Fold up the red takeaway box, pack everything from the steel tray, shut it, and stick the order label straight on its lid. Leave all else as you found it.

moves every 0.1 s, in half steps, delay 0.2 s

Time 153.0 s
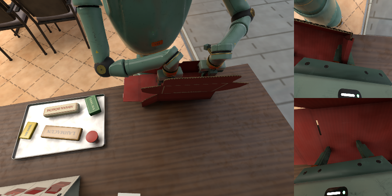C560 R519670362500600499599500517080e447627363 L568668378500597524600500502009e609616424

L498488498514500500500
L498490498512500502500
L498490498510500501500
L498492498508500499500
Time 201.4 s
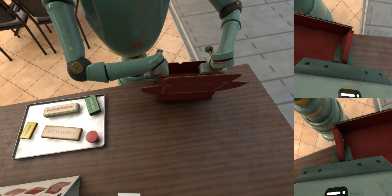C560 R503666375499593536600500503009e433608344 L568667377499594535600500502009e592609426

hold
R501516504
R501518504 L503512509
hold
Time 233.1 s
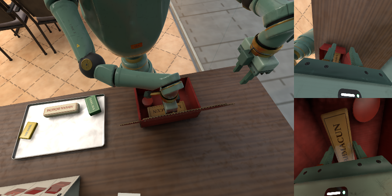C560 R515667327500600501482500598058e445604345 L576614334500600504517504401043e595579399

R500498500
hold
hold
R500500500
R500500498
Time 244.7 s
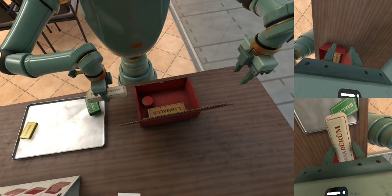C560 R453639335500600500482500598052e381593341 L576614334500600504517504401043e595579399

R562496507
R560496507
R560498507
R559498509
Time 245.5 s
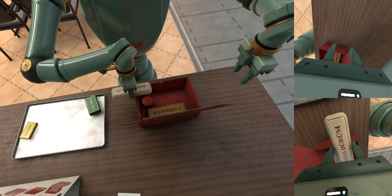C560 R478639338500600500482500598052e405594334 L576614334500600504517504401043e595579399

R557498509
R557494509
R561494511
R567496514e567502510
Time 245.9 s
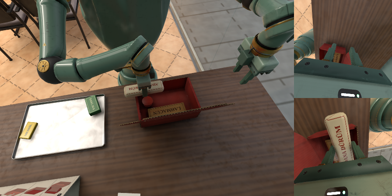C560 R492639340500600501482499598052e421594333 L576614334500600504517504401043e595579399

R571500515
R571504515
R567508512
R563510509
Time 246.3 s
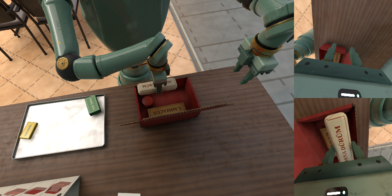C560 R507640343500600501482499598052e436594336 L576614334500600504517504401043e595579399

R547514509
R531520507
R518538503
R508554501e506540525
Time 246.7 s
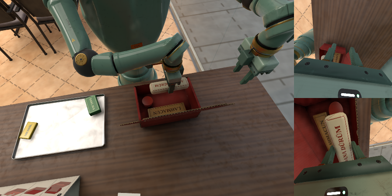C560 R518643345500600500482500598052e446596340 L576614334500600504517504401043e595579399

R502556500
R500548500
R498536502
R498522502
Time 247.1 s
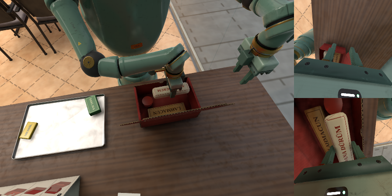C560 R520655345500600501482500598052e447603345 L576614334500600504517504401043e595579399

R498510502
R500502502
hold
hold
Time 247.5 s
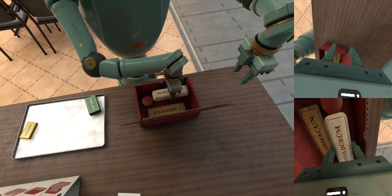C560 R519658345500600500482500598052e447605346 L576614334500600504517504401043e595579399

R500502502
R500506502
R500512502
R500516500
R500518500
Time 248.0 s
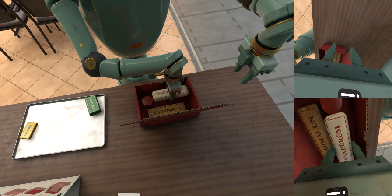C560 R519660346500600500482500598052e447605347 L576614334500600504517504401043e595579399

R500518500
R500518500
R500518502
R500512502
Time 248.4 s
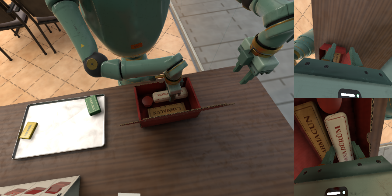C560 R520664345500600500482500598052e447607349 L576614334500600504517504401043e595579399

R500508500
hold
hold
hold
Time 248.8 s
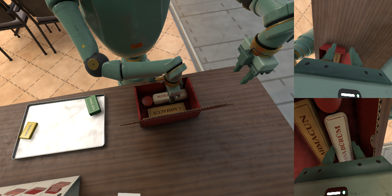C560 R520667345500600500482500598052e447608349 L576614334500600504517504401043e595579399

R498500502500500500515
R498500502500500500507
R498500500500500500496
hold
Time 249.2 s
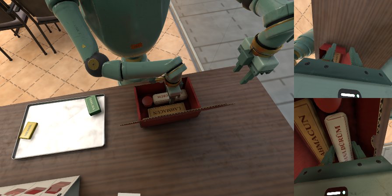C560 R520667346500600500482500598067e447608349 L576614334500600504517504401043e595579399

hold
R500498502500502500496
hold
hold
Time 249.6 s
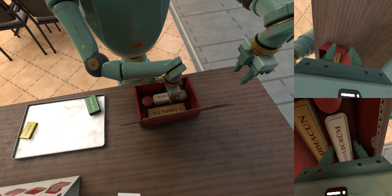C560 R520667345500600500482500598063e447608349 L576614334500600504517504401043e595579399

R500494500
R500484500
R500470500
R498458498
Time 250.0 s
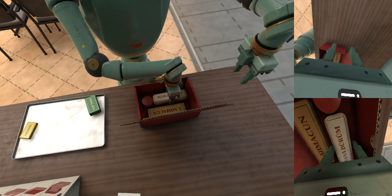C560 R520667346500600500483500599059e447608349 L576614334500600504517504401043e595579399

R498444500
R498430500
R494426499
R488434496500500502500
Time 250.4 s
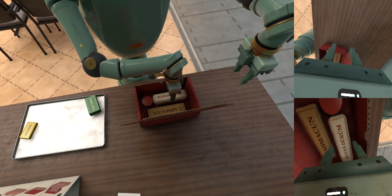C560 R519656345501600500483500599059e447602345 L576614334500600504517504401043e595579399

R477450494500504502505
R461466492500510500500
R445478492502516500500
R428484493502518502500e437494476
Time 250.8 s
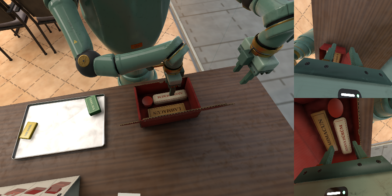C560 R516643344501600500485500599064e442596339 L576614334500600504517504401043e595579399

R422488492500518502500
R420494494500520500500
R424498495502524500505
R428502491502528502500
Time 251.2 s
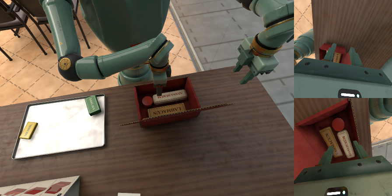C560 R501640342501600499498501600064e427595334 L576614334500600504517504401043e595579399

R428502493502530502500
R428502497502530502500e429498500
R427502501500530502500
R427504503500530500500
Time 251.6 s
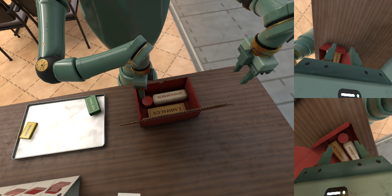C560 R485640340501600500519500598069e412593333 L576614334500600504517504401043e595579399

R427502501500530500500
R429502500502532502500
R430502498502530502504
R428502497502530500500e428494524
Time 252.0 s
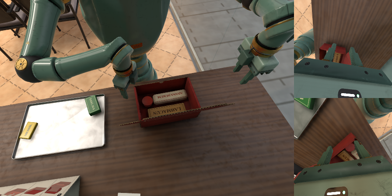C560 R469641340501600499541500591069e396591334 L576614334500600504517504401043e595579399

R426502497500530500497
R423504499500528502500
R421508500500528502500
R421512500500528500500
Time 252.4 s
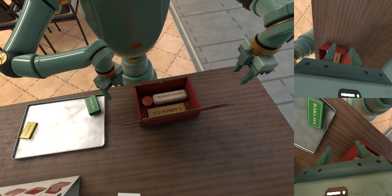C560 R454641340501600500560500580070e379589340 L576614334500600504517504401043e595579399

R423516501500528500500
R428518497500528500500
R436518497500528500500
R444520496502526502500
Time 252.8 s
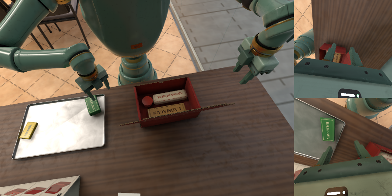C560 R437644339500600500576500565070e364586350 L576613334500600504517504401043e595579399

R454526495500524502500
R468534495500522500500
R479534495500518500500
R486528496500512500500
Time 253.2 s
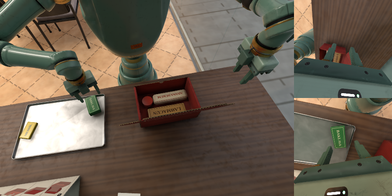C560 R426650338500600500587500549070e357583357 L576614334500600504517504401043e595579399

R492520499500508500500
R498508502
hold
hold
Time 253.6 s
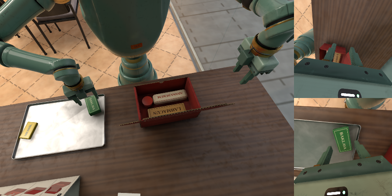C560 R423655337500600500591500542070e356584358 L576614334500600504517504401043e595579399

hold
R500506500500500500503
R502512500500500500496
R502520502500500500496
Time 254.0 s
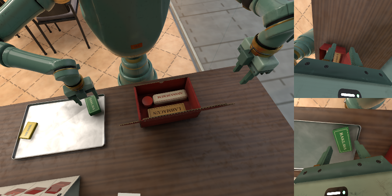C560 R423656337500600500591500542073e356584358 L576613334500600504517504401043e595579399

R500526502
R500528500500500500495
R500526500
R500526500
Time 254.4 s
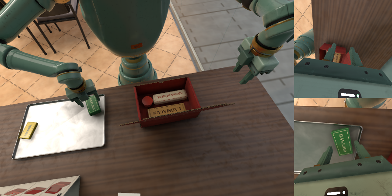C560 R423661338500600501591500542064e357587358 L576614334500600504517504401043e595579399

R500528500
R498524500
R500516502
hold
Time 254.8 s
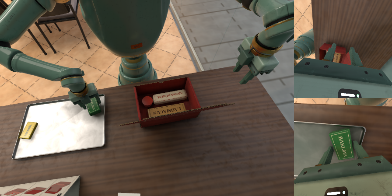C560 R423667337500600501591500542064e358590358 L576614334500600504517504401043e595579399

hold
hold
R500500500498500500497
hold
R500498500500500500497
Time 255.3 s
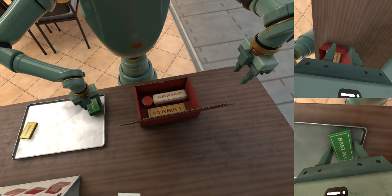C560 R423668337500600500591500542064e358590358 L576614334500600504517504401043e595579399

R500498500500500500497
R500500500500500500497
R500500502500500500497
R500500502500500500497
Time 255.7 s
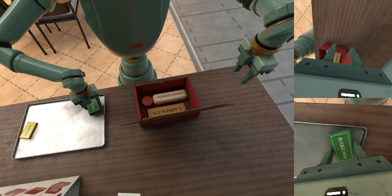C560 R423668337500600500591500542058e358590358 L576614334500600504517504401043e595579399

R498498502500500500497
hold
R500500500
hold
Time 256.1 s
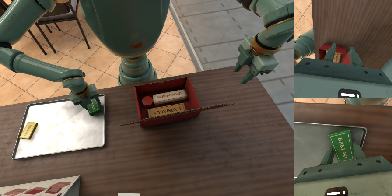C560 R423668338500600500591500542055e358590359 L576614334500600504517504401043e595579399

hold
R500498500500500500497
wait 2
R500490502
R502478502500498500500
R500466502
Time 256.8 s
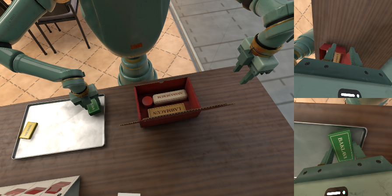C560 R423667337500600500591500542055e358590359 L576614334500600504517504401043e595579399

R500458502500496500500
R502452500500490500500
R508448499500484500500
R522448499500480500500
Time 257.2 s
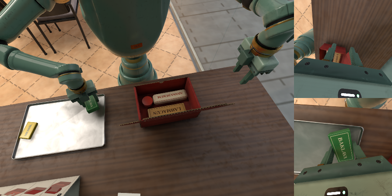C560 R423659338500600500589500546055e357586358 L576613334500600504517504401043e595579399

R536450499500476500500
R548454501500474500500
R554458502500474500500
R554468502502474500500
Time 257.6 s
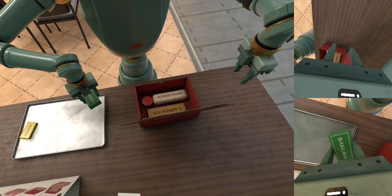C560 R431648337500600500580500560055e360585353 L576614334500600504517504401043e595579399

R553478500500474500500
R553486498500476500500
R555488498500476500500
R557486496500474500500
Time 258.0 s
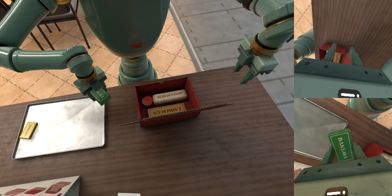C560 R442643337500600500567500574055e371587345 L576614334500600504517504401043e595579399

R558484492500474500500
R558488492500476500500
R560492493500476498500
R562494493498474498500
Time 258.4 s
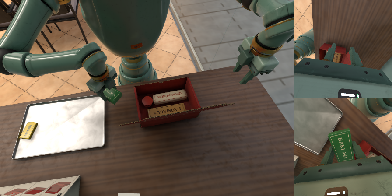C560 R455640336500600500551500586055e383589338 L576614334500600504517504401043e595579399

R563494495500474500500e563512481
R561494495500476500500
R559496495498478500500
R557498496498478500500
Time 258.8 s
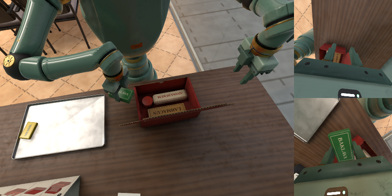C560 R469639335500600501534499594055e397591334 L576614334500600504517504401043e595579399

R559500497500480498500
R559500497500482498500
R559500497498482500500
R559500497498482500500e560512503
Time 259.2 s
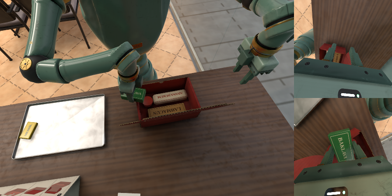C560 R481640334500600501519499598055e410592332 L576614334500600504517504401043e595579399

R559500497500482498500
R559500499500482498500
R559500499498482500500
R559500497498482500500
